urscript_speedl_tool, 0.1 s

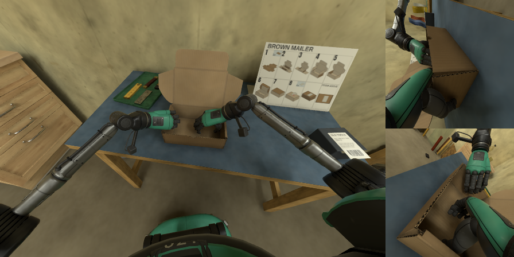R 77 461 361, -3 98 18, -100 -4 3, 59, tips 8 10 124, 20 83 125, 4 86 125, -12 88 121, -27 88 109. L -97 440 395, 8 69 72, -100 2 9, 16, tips 15 -34 123, 20 -65 125, 4 -64 124, -12 -64 122, -28 -65 109. Base. Head -9 43. Camera 1278, 2 77 63, 100 -2 0

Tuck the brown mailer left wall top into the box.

speedl(in_tool([0.000, 0.000, 0.000, 0.00, 0.00, 0.00]), a=5) # right
rq_move(88) # right
set_thumb([0.000, 0.000, 0.000]) # right
set_index([0.000, 0.000, 0.000]) # right
set_middle([0.000, 0.000, 0.000]) # right
set_ring([0.000, 0.000, 0.000]) # right
set_little([0.000, 0.000, 0.000]) # right
speedl(in_tool([0.000, 0.007, -0.001, 0.00, 0.00, 0.00]), a=5) # left
rq_move(255) # left
set_thumb([0.000, -0.020, -0.005]) # left
set_index([0.002, 0.017, -0.004]) # left
set_middle([0.000, 0.012, -0.003]) # left
set_ring([0.000, 0.014, 0.000]) # left
set_little([0.000, 0.000, 0.000]) # left
set_base([0.000, 0.000, 0.00])
set_head([0.00, 0.00])
